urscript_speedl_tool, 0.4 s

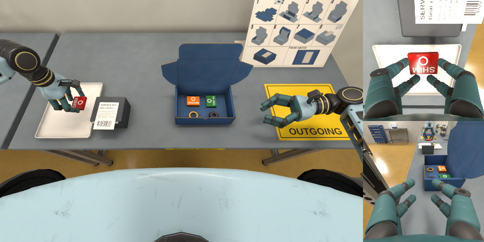R 301 479 245, -94 34 0, 0 0 100, 32, tips 19 -24 131, 19 24 131, -19 24 131, -19 -24 131. L -408 501 301, 0 100 1, -2 1 -100, 51, tips 18 33 131, 19 -34 131, -19 -14 127, -19 14 127. Base. Head 0 66. Camera 1419, 0 91 41, 100 0 0

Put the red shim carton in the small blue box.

speedl(in_tool([0.000, 0.001, 0.000, 0.00, 0.00, 0.00]), a=5) # right
rq_move(184) # right
set_thumb([0.000, 0.000, 0.000]) # right
set_index([0.000, 0.000, 0.000]) # right
set_middle([0.000, 0.000, 0.000]) # right
set_ring([0.000, 0.000, 0.000]) # right
speedl(in_tool([0.278, -0.021, -0.035, 0.04, -0.06, 0.78]), a=5) # left
rq_move(172) # left
set_thumb([0.000, 0.012, 0.003]) # left
set_index([0.000, -0.022, 0.003]) # left
set_middle([0.000, -0.017, 0.004]) # left
set_ring([0.000, 0.017, 0.004]) # left
set_base([0.000, 0.000, 0.000])
set_head([0.00, 0.00])
